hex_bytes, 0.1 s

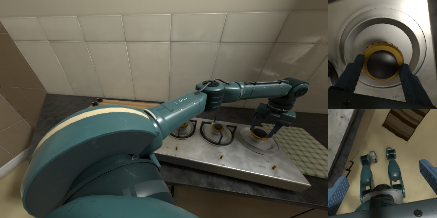R 377 14 4, 0 100 0, 50 0 -87, 110. L 443 363 354, 0 100 -1, 73 -1 -69, 56. Base. Head 60 34. Camera 493, 0 56 83, 100 0 0

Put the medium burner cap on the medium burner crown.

8008008008008008000008018007FA8008008007C3800800800800800
